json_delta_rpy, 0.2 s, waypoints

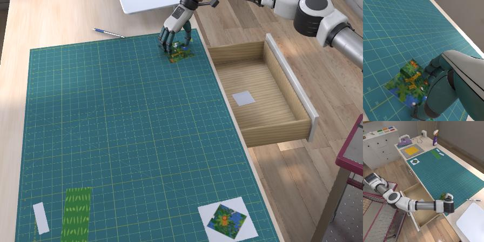R 251 -885 931, 0 0 -100, 95 -30 0, 61, tips 14 10 124, 21 88 125, 4 84 125, -13 84 122. Camera 1279 -161 1832, -58 -40 -71, -56 83 -2

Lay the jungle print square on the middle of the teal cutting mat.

{"arm": {"position": {"x": -0.1, "y": 0.0, "z": -2.0}, "rotation": {"roll": 0.1, "pitch": 0.1, "yaw": 0.0}, "grip": 0.52, "thumb": {"thumb_x": 1.0, "thumb_y": 10.0, "thumb_z": -1.0}, "index": {"index_x": -1.0, "index_y": -4.0, "index_z": 0.0}, "middle": {"middle_x": 0.0, "middle_y": -3.0, "middle_z": 0.0}, "ring": {"ring_x": 0.0, "ring_y": -4.0, "ring_z": 0.0}}}
